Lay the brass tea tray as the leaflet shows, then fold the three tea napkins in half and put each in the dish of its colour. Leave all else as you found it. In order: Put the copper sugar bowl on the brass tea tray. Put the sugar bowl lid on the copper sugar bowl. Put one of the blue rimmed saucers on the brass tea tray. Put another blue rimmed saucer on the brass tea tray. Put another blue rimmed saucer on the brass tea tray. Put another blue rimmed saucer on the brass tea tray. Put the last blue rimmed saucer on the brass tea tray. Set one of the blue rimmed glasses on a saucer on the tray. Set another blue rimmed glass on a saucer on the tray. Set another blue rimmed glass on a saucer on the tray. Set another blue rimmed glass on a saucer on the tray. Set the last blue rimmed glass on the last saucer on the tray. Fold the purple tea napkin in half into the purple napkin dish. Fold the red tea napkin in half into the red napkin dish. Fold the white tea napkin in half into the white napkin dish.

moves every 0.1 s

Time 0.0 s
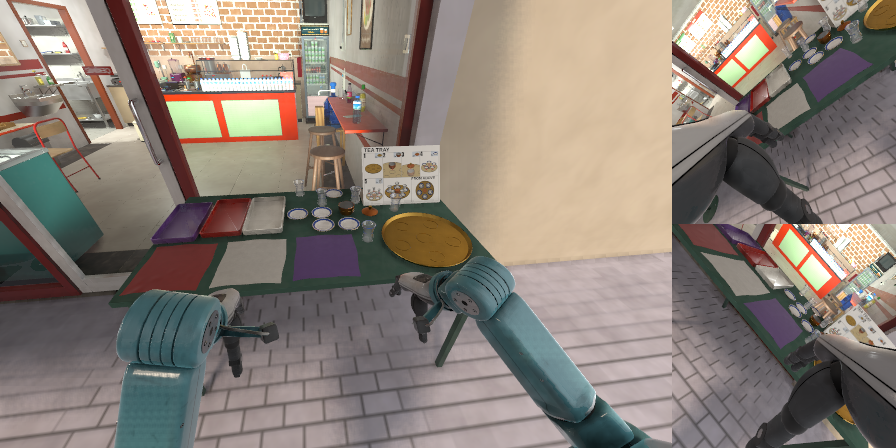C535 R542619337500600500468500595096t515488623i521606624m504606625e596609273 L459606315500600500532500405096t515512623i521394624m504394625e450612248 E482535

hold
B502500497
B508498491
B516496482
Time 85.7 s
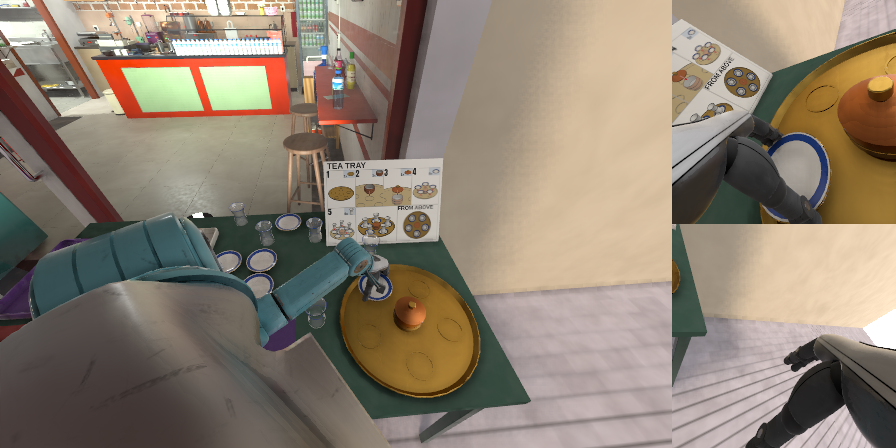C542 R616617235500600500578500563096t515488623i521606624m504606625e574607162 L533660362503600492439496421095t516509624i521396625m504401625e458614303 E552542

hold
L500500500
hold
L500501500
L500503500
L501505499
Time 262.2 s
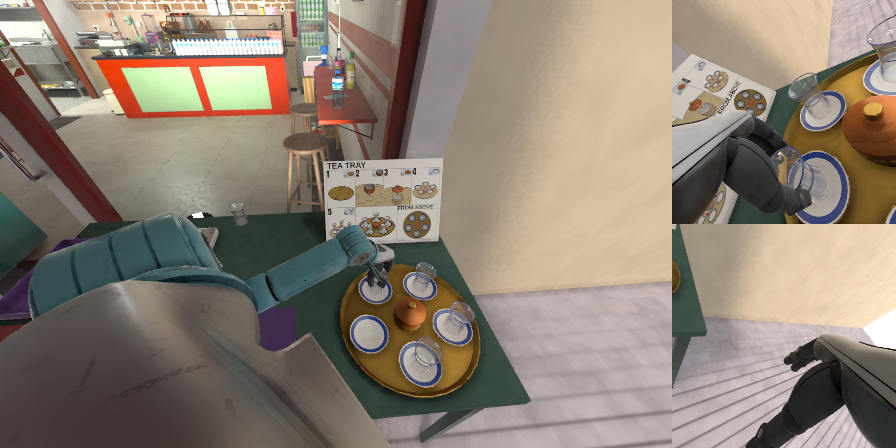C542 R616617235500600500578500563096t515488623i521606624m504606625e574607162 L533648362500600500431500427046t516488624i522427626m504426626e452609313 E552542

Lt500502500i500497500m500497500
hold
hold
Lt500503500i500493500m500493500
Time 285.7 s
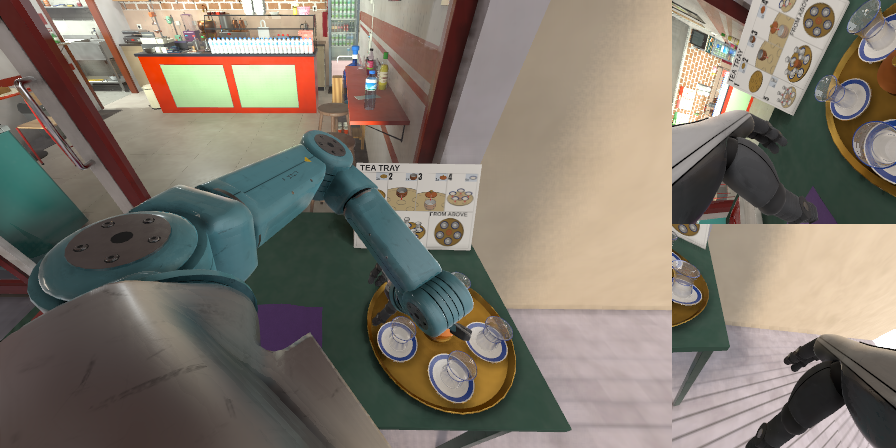C542 R616617235500600500578500563096t515488623i521606624m504606625e577604156 L526624328463593506491502400080t515501625i521406626m504406626e500554350 E552542

B466533564
B463535570
B461537574
B461537574
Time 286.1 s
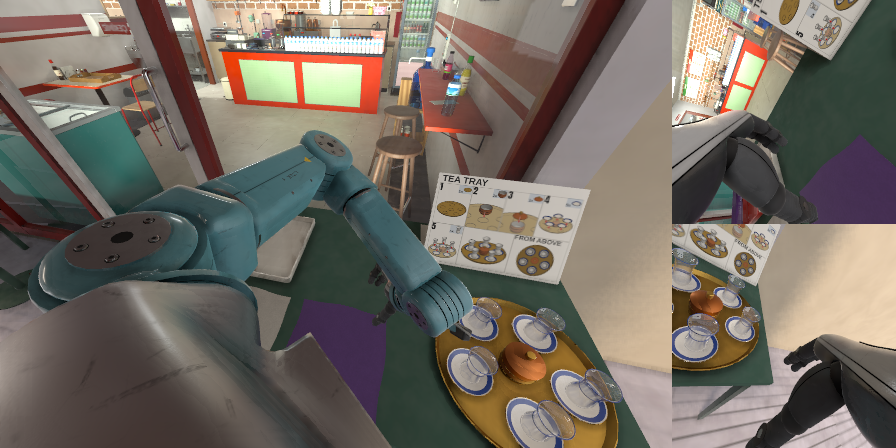C542 R616617235500600500578500563096t515488623i521606624m504606625e578604156 L526624328463593506491502400080t515501625i521406626m504406626e502554350 E552542

B462536572
B464534568
B468531562
B472527553
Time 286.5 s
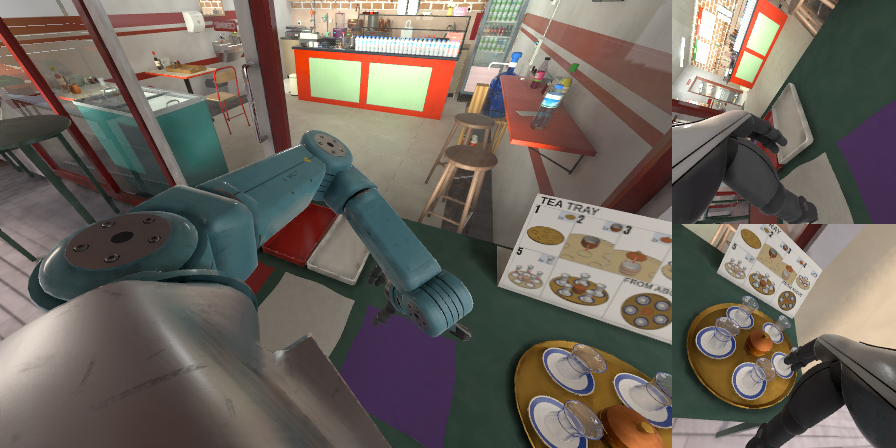C542 R616617234500600500578500563096t515488623i521606624m504606625e578604156 L526624328464593506490502400080t515501625i521406626m504406626e501554350 E552542

B478522542
B485515530
B492508517
hold
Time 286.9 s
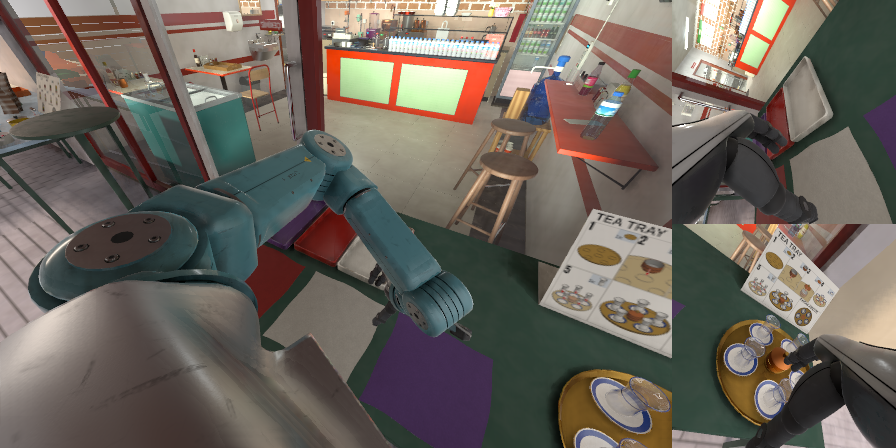C542 R616617235501600500578500563096t515488623i521606624m504606625e578604158 L526624328464593506490502400080t515501625i521406626m504406626e496554350 E552542

hold
hold
hold
hold
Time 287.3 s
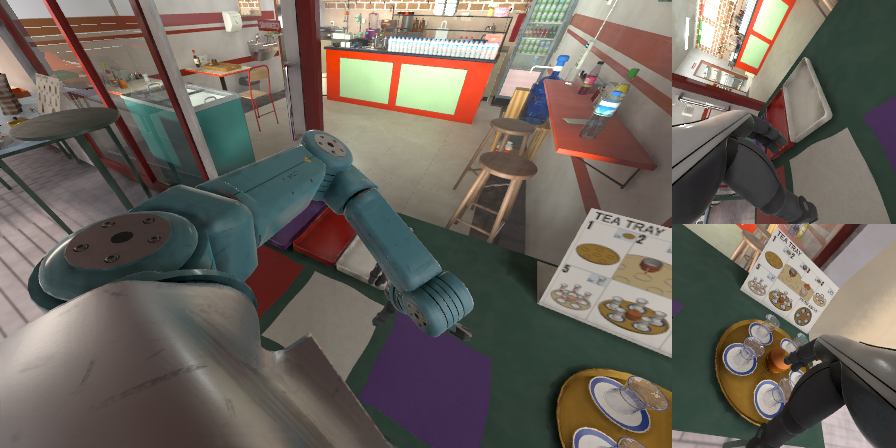C542 R616617235500600500578500563096t515488623i521606624m504606625e577604158 L526624328463593506491502400080t515501625i521406626m504406626e496554350 E552542

E493501
E471505
E442510
E419513
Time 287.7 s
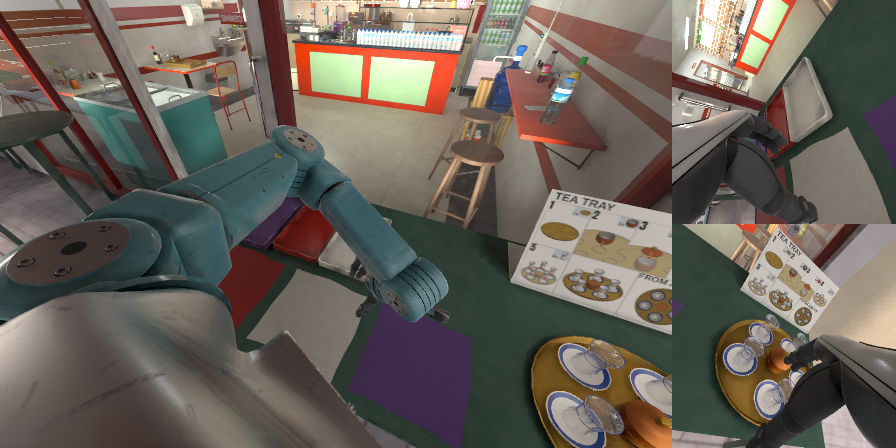C543 R615617251500600500568500573096t515488623i521606624m504606625e587603170 L512623330463593500505502400080t515501625i521406626m504406626e479554348 E544543

E416514
E436511
hold
hold
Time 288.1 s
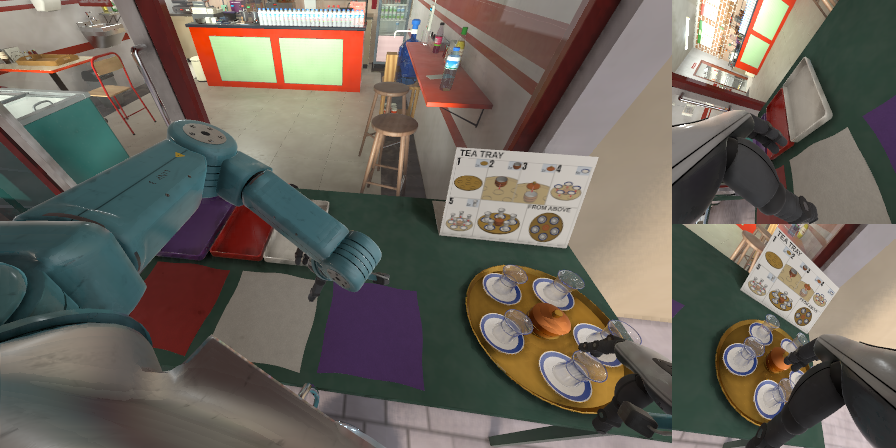C546 R606616280500600500547500589096t515488623i521606624m504606625e601603194 L486622329464593491531502405080t515501625i521406626m504406626e450553338 E529546

hold
hold
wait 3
R497500501500498500500 L502500500500502500500
R494501501500496500500 L503500501499504499500t500499500i500501500m500501500e503492501
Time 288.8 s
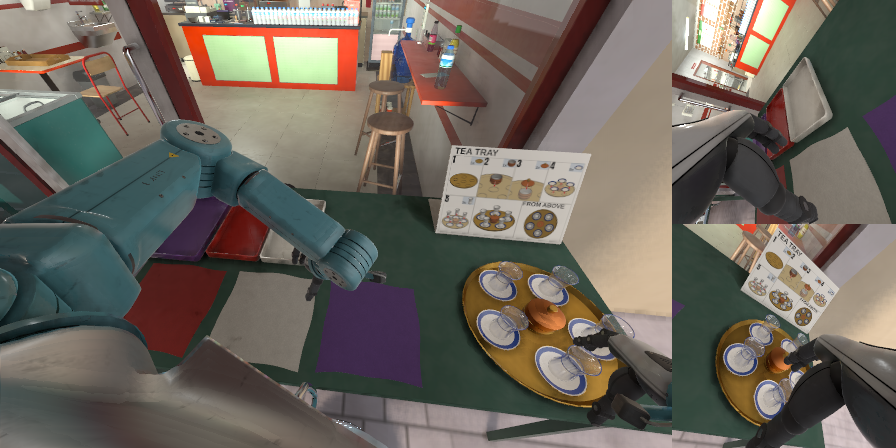C546 R606616281500600500545500589096t515488623i521606624m504606625e601603195 L486622329464593491531502405080t515501625i521406626m504406626e449553337 E528546

R490501502500493500500t500505501i500497501m500498500 L505499501499507499500t500497500e503488502
R487501503500491500500t500502501i500498501 L506499502499509498500t500499500e503487502
R484501504500489500500t500507502i500494502m500496500 L508499502498511498500t500498500i500501500e504485501
R482501504500488500500t500501500i500498500 L509499503498512498500t500494500i500504500m500503499e504483501
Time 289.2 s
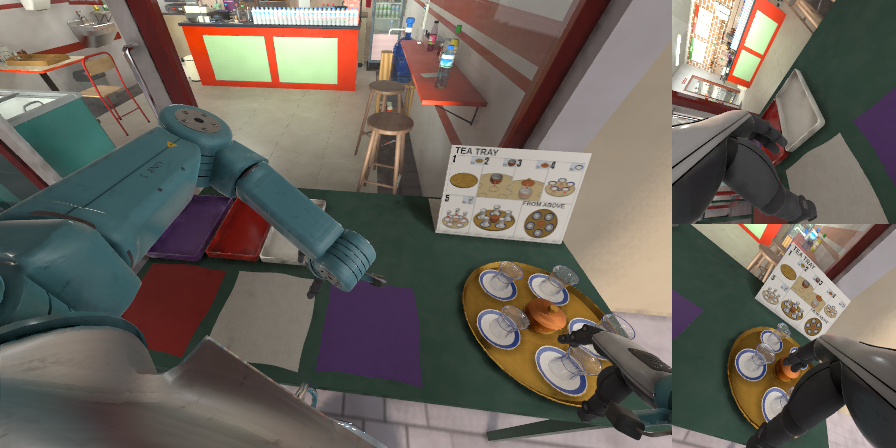C546 R600616282500600500534500594096t515491624i521603625m504604625e602602195 L488622330465593493519500402077t515499625i521407626m504407626e450548338 E528546

R479501505500486500500t500504501m500499500 L511499503498514498500t499500500i499500500m501500500e502485501
R477501505500485500500t500508501i500498500m500499500 L512500503497516497500t500496500i500503500m500502500e498490501
R476501506500484500500t500501500i500501499m500497500 L513499504497517497500t500501500i500501500
R476501506500483501500t500507501i500501500 L513499504497517497500t500497500i500502500m500502500
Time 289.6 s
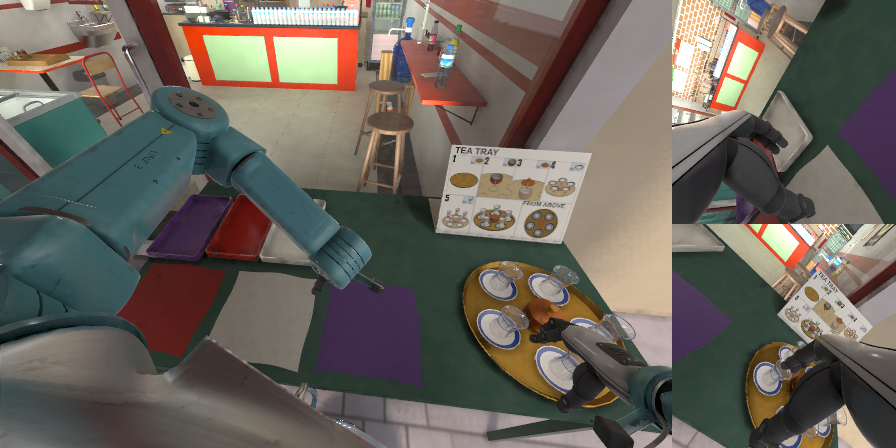C546 R591616283501600500513500599085t515498625i521595627m504602625e602602197 L493621331467594497497496400071t515496625i521410626m504409626e450542338 E528546

R475501506500483501500t500498499i500507498m500498500 L513498504498517497500t500500499m500502500
R475502505500483500500t500500499i500504498m500496500 L512499503498516497500t500498500i500501500m500501500
R474502506500482500500 L513500504497517497500t500494500i500505500m500503500
R475501506500482500500t500501500i500498499m500495500 L513500504497517496500t500499500i500499500m500500499
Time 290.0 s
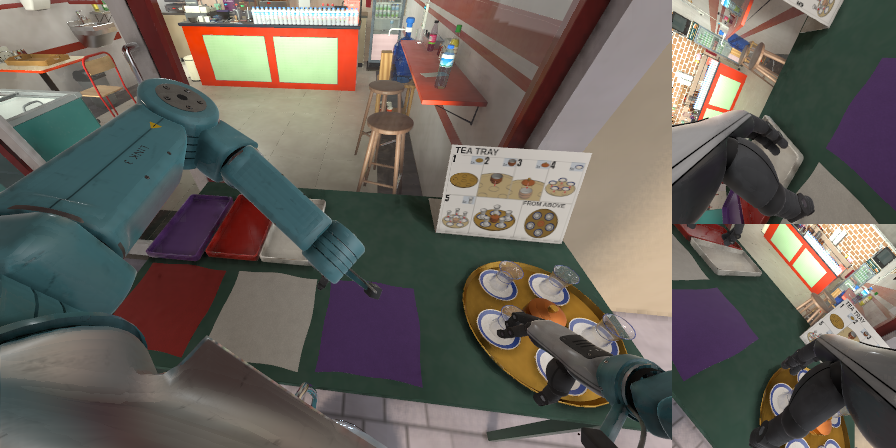C546 R581617286501600500488500599084t515498624i521597627m504597625e603602201 L499621333471596501473493404068t515494624i521412626m504410626e447540338 E528546

R475501506500483501500t500505500i500502499m500498500 L513499504497517496500t500496500i500501500m500502500e490492499
R475501506500483501500t500516501i500498500m500495500 L512499503497517497500t500501500i500501500m500502500
R475501506500483501500t500502500i500506498m500497500 L512499504497517497500t500497500i500502500m500501500
R475501506500483500500t500500499i501501498m500496500 L512500505497517497500t500494500i500504500m500502500
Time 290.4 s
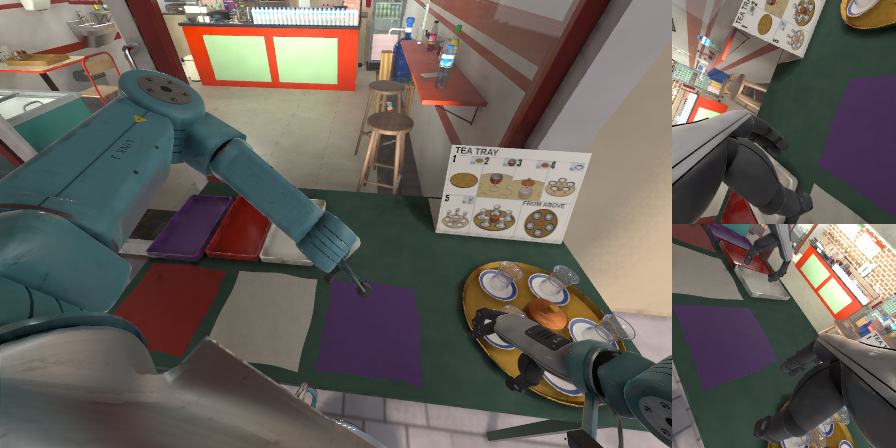C546 R570618288500600500464500593070t515507625i520591628m504593625e603603207 L504621335476597504450491414063t515491624i521413626m504413625e443538338 E528546

R475501506500483500500t500496499i501501497 L512499505498517497500t500501500i500499500m501500500
R475501506500483500500t500501500m500496500 L513499504498517496500t500497500i500502500m500502500
R475501506500483501500t500503500i500499499m500499500 L513499504497517496500t500502500m500502500e492494498
R475501506500483501500t500514500i500498501m500495500 L512499504497517497500t500498500i500501500m500501500e494494498
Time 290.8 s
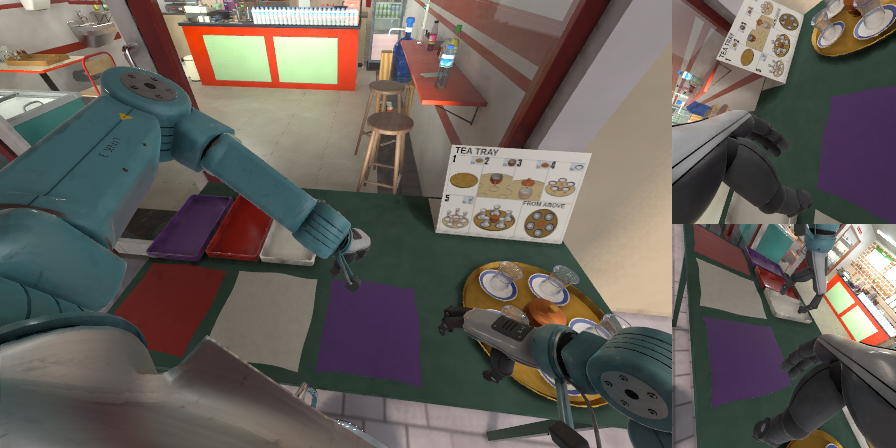C546 R560618290500600500442500582071t515505624i521592625m504590625e602603215 L510621337481598506430491429059t515489625i521415626m504414625e439537337 E528546

R475501506500483500500t500501500i500497500m500498500e493502519 L512499505497517497500t500494500i500503500m500502500e491500499
R475502506500483500500t500501500i500496500m500496500 L512500504497517497500t500499500i500503500m500504500e490505499
R475501507500483500500i500498499 L512500504497517497500t500497500i500502500m500502500e493503499
R475501506500483500500t500501500i500496500m500496500 L513499505497516497500t500501500i500501500m500502500
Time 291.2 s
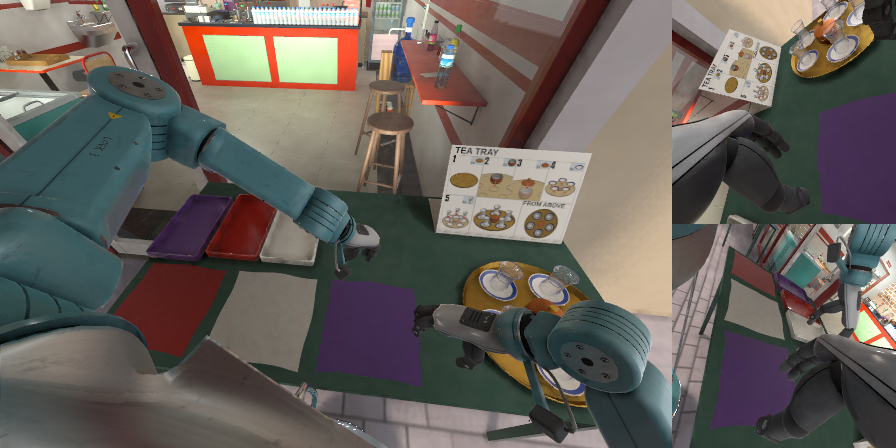C546 R549619293501600500424500565063t515509625i521588626m504586625e599604224 L515621339487599506414491449054t515486625i521418626m504417625e437537336 E528546

R475501505500483501500t500502500i500496500 L513499504497517497500t500499500i500501500
R475502505500483501500t500504500i500495500m500496500 L512499504497517496500t500495500i500504500m500502500e501497500
R475501506500483500500i500495500 L512499505497517496500t500501500i500500499m500501500e500501500
R475501507500483500500t500508500i500495500m500497500 L512500505497517497500t500497500i500502500m500502500e504502501
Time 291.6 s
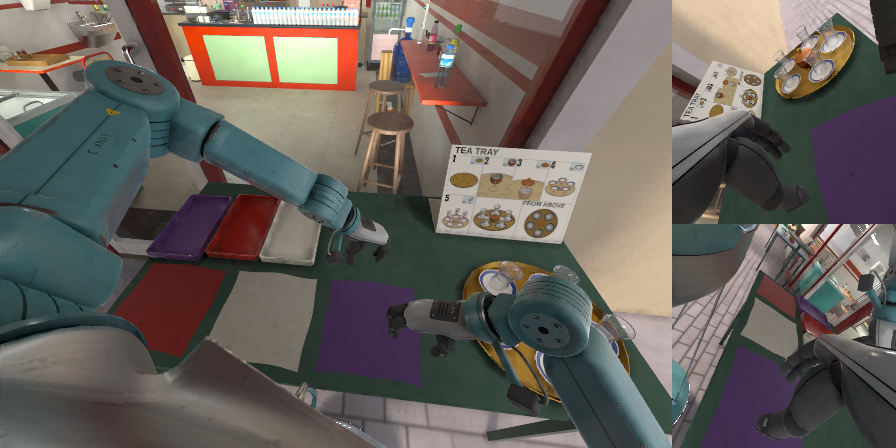C546 R538619295500600500410500544056t515512625i521583625m504582625e594603233 L520620340492600504404494472049t515484625i521420625m504418625e437535337 E528546

R476500507501484500500t501521497i499487499m500493499e488495521 L512499504498516497500t500501500i500502500m500502500e506501501
R478501505500485500500t500502500i500496500m500497500 L512500504498515497500t500498500i500502500m500501500e506503501
R480500505500486501500t500503500i500496500m500496500 L511498504498514497500t500494499i500505500m500502500e505505501
R482502504500488501500t499492501i500503500m500500501e494495517 L509501503498513498500t500500499i500501500m500501500e503511501
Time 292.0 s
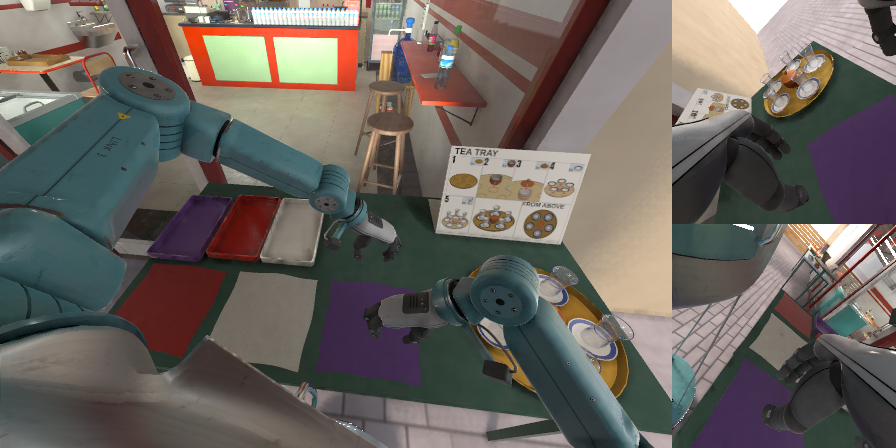C546 R529620297500600500403500523041t516521624i521576625m504578625e590602242 L525621342497600502400497493047t515482624i521422625m504420625e440537337 E528546

R485501504500490500500e496493515 L507500503498511498500t500496500i500503500m500502500
R488500503500492500500i500501500 L506499503499509498500t500503500i500499500m500502500
R490501501500494500500 L504500501499506499500m500502500
R493500501500496500500 L504500500499505499500i500499500
